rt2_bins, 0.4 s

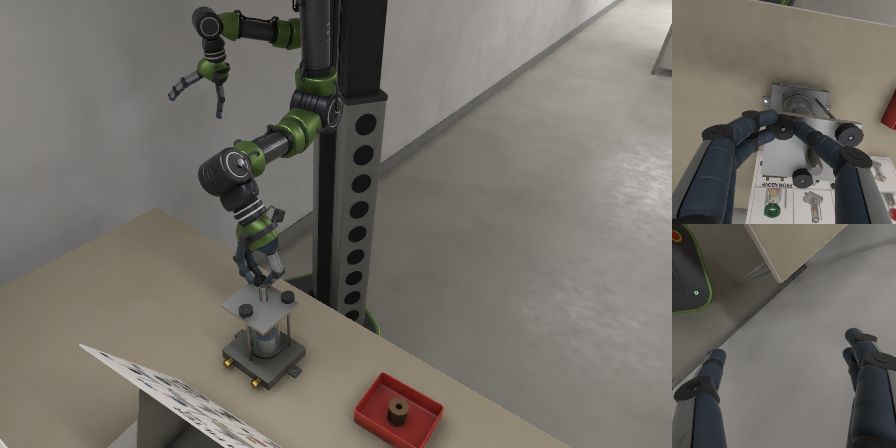R 270 -220 273, 52 0 -85, 85 0 52, 126, tips 0 -75 146, 12 74 147, -12 74 147. L 274 474 181, 0 0 -100, -55 83 0, 17, tips 0 18 144, 12 -15 146, -12 -16 146. Base. Camera 442 1222 882, -33 -73 -59, -92 38 4

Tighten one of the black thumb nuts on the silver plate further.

0 128 128 128 128 128 128 0 128 128 128 128 128 128 128 128 128 128 128 129 128 128 128 216 128 154 141 128 107 138 128 107 137 128 128 128
